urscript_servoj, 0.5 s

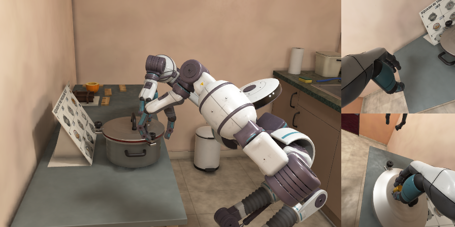R joints 9 108 70 123 116 -73 11, 580 -253 201, 0 0 -100, 74 68 0, 17, tips 21 39 153, 34 74 154, 9 78 154. L joints 155 45 -68 108 89 -97 49, 698 119 280, 1 0 -100, -97 26 0, 47, tips 22 -24 153, 34 -91 155, 9 -91 154. Torso joints 157. Base. Camera 1144 1121 762, -41 -84 -34, -90 43 4
servoj([0.1640, 1.8796, 1.2184, 2.1442, 2.0310, -1.2727, 0.1864]) # right
rq_move(218) # right
set_thumb([0.021, 0.039, 0.153]) # right
set_index([0.034, 0.074, 0.154]) # right
set_middle([0.009, 0.078, 0.154]) # right
servoj([2.7124, 0.7806, -1.1812, 1.8841, 1.5520, -1.6944, 0.8605]) # left
rq_move(155) # left
set_thumb([0.022, -0.024, 0.153]) # left
set_index([0.034, -0.091, 0.155]) # left
set_middle([0.009, -0.091, 0.154]) # left
set_torso([0.157])
set_base([0.000, 0.000, 0.0000])

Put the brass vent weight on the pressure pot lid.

servoj([0.1665, 1.8756, 1.2172, 2.1501, 2.0301, -1.2727, 0.1887]) # right
rq_move(250) # right
set_thumb([0.021, 0.051, 0.150]) # right
set_index([0.033, 0.070, 0.153]) # right
set_middle([0.009, 0.071, 0.151]) # right
rq_move(154) # left
set_thumb([0.021, -0.024, 0.153]) # left
set_index([0.034, -0.092, 0.155]) # left
set_middle([0.009, -0.092, 0.154]) # left
set_base([0.000, 0.000, 0.0002])
